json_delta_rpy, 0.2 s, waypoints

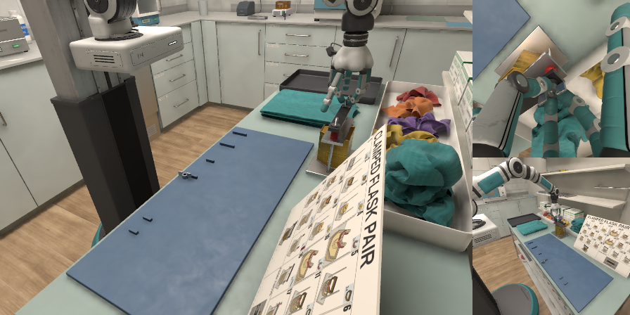R 761 73 183, 5 -1 -100, 97 -24 5, 12, tips 0 -13 146, 97 -32 142, 9 11 146, -9 11 146, -100 -32 140. Base. Camera 739 -759 496, -31 78 -54, 94 35 -4

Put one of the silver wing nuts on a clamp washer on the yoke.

{"arm": {"position": {"x": -0.2, "y": 0.3, "z": -1.9}, "rotation": {"roll": 1.0, "pitch": 1.9, "yaw": -39.1}, "grip": 0.00, "thumb": {"thumb_x": 0.0, "thumb_y": 8.8, "thumb_z": -5.0}, "index": {"index_x": 2.0, "index_y": -0.7, "index_z": -1.4}, "middle": {"middle_x": -6.2, "middle_y": -7.6, "middle_z": -5.0}, "ring": {"ring_x": 4.8, "ring_y": -5.8, "ring_z": -3.6}, "little": {"little_x": -0.2, "little_y": -0.2, "little_z": 0.2}}, "base": {"forward": 0.8, "left": 0.1, "turn_left": 0.0}}
